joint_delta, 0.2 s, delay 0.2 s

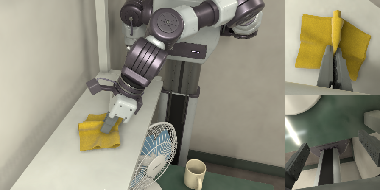R joints -11 3 -15 119 1 -108 14, 319 -147 78, 0 0 -100, 0 -100 0, 104. L joints 118 -9 -128 59 -32 42 -71, 631 -145 461, 13 -42 -90, -96 -29 0, 3. Torso joints 857. Camera 1099 50 919, -81 -17 -57, -23 97 4

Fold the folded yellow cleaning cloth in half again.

L503502502501500501500497
